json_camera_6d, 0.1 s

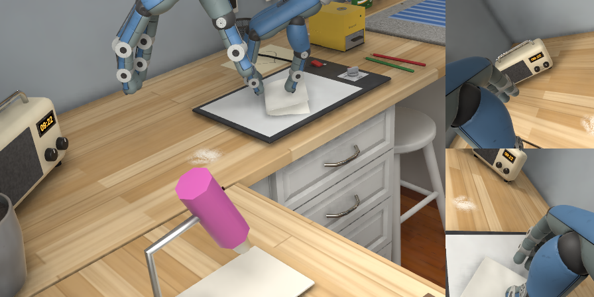R 120 -152 1403, 2 88 47, -100 2 1, 47, tips 27 38 198, 37 111 200, 7 112 200, -22 111 194. L -55 -133 1012, 12 87 47, 99 -6 -13, 154, tips 27 17 196, 37 -167 198, 7 -168 200, -22 -169 194. Camera 1368, -11 -87 -47
{"right": {"position": [0.120, -0.152, 1.403], "rotation": [-0.001, 0.471, -0.882, -1.000, 0.018, 0.011], "gripper": 0.047, "thumb": [0.027, 0.038, 0.198], "index": [0.037, 0.111, 0.200], "middle": [0.007, 0.112, 0.200], "ring": [-0.022, 0.111, 0.194]}, "left": {"position": [-0.055, -0.133, 1.012], "rotation": [0.083, -0.484, 0.871, 0.990, -0.061, -0.128], "gripper": 0.154, "thumb": [0.027, 0.017, 0.196], "index": [0.037, -0.167, 0.198], "middle": [0.007, -0.168, 0.200], "ring": [-0.022, -0.169, 0.194]}}

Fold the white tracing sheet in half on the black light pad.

{"right": {"position": [0.122, -0.146, 1.407], "rotation": [0.000, 0.472, -0.882, -1.000, 0.001, 0.001], "gripper": 0.046, "thumb": [0.026, 0.038, 0.198], "index": [0.037, 0.111, 0.200], "middle": [0.007, 0.111, 0.200], "ring": [-0.022, 0.112, 0.194]}, "left": {"position": [-0.055, -0.134, 1.012], "rotation": [0.082, -0.484, 0.871, 0.990, -0.060, -0.127], "gripper": 0.154, "thumb": [0.026, 0.017, 0.196], "index": [0.037, -0.167, 0.198], "middle": [0.007, -0.168, 0.200], "ring": [-0.022, -0.169, 0.194]}}
